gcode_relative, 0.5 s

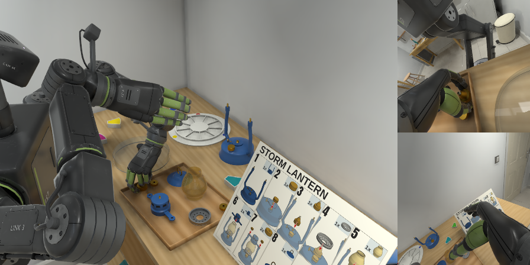R 378 -6 452, 34 73 -60, 91 -41 2, 96, tips 15 -12 123, 21 106 124, 4 106 125, -13 107 122, -28 104 102. L 284 257 20, 0 0 -100, 69 73 0, 37, tips 15 -21 124, 24 -73 125, 6 -73 125, -10 -40 66, -22 -39 59. Base. Camera 414 -817 870, 5 85 -53, 100 -7 -2

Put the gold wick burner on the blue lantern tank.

T2 G91 G1 X0.0 Y0.0 Z0.0 A0.0 B0.0 C0.0 S26.9
T2 M100 (thumb) 0.2 -1.0 0.1
T2 M100 (index) 0.0 8.7 0.0
T2 M100 (middle) 1.0 3.1 0.2
